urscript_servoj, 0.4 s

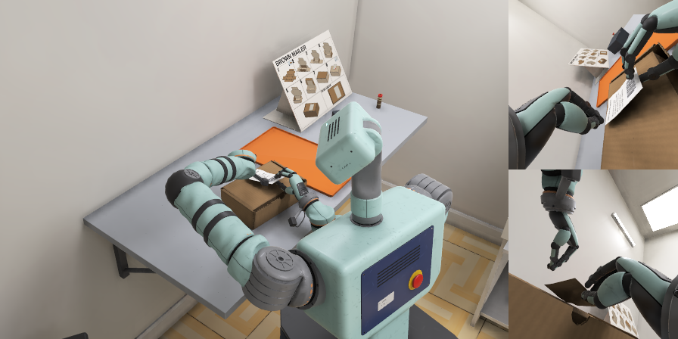R joints 13 25 -27 116 -63 -47 112, 540 -175 105, 94 9 -32, 33 -20 92, 5, tips 14 31 104, 18 48 104, 4 49 104. L joints 108 30 -99 84 54 -33 68, 606 -102 125, 34 -12 -93, -58 76 -31, 0, tips 11 -41 102, 18 -38 104, 4 -39 104. Torso joints 206. Base. Camera -450 700 1098, 64 -50 -59, -62 -79 0
servoj([0.2273, 0.4302, -0.4675, 2.0266, -1.0971, -0.8140, 1.9499]) # right
rq_move(238) # right
set_thumb([0.014, 0.031, 0.104]) # right
set_index([0.018, 0.048, 0.104]) # right
set_middle([0.004, 0.049, 0.104]) # right
servoj([1.8807, 0.5268, -1.7234, 1.4588, 0.9394, -0.5816, 1.1918]) # left
rq_move(255) # left
set_thumb([0.011, -0.041, 0.102]) # left
set_index([0.018, -0.038, 0.104]) # left
set_middle([0.004, -0.039, 0.104]) # left
set_torso([0.206])
set_base([0.000, 0.000, 0.0000])

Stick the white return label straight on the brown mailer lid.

rq_move(239) # right
set_thumb([0.013, 0.028, 0.105]) # right
set_index([0.017, 0.046, 0.105]) # right
set_middle([0.004, 0.046, 0.105]) # right
set_thumb([0.018, -0.071, 0.081]) # left
set_index([0.015, -0.017, 0.090]) # left
set_middle([0.005, -0.029, 0.098]) # left
set_base([0.000, 0.000, -0.0002])
